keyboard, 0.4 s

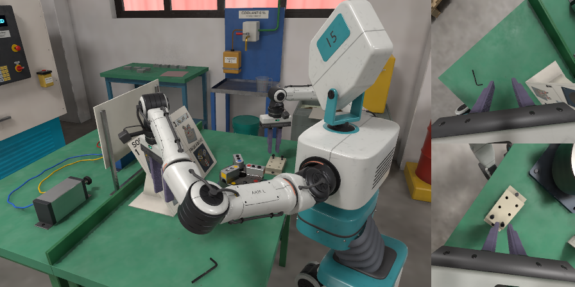R 249 630 1264, 0 100 0, -99 0 -15, 24. L -158 498 741, 0 100 0, -63 0 78, 50. Base. Camera 697, -1 42 91, 100 2 0

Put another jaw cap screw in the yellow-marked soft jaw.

R> d2 f15 w1
